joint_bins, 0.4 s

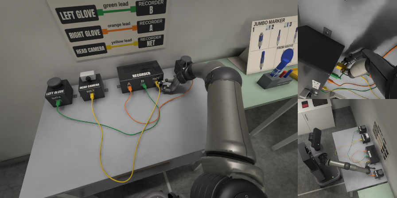R joints 107 41 4 50 35 -68 70, 587 -330 44, 53 85 -8, -14 -1 -99, 8, tips 9 28 104, 21 47 106, 4 50 105, -8 36 47. Torso joints 680. Base. Head -26 50. Camera 118 -37 569, 58 -29 -76, -44 -90 0

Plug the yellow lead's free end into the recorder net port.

118 124 131 112 130 121 134 0 130 127 129 128 127 128 128 127 128 128 128 128 128 128 128 128 128 128
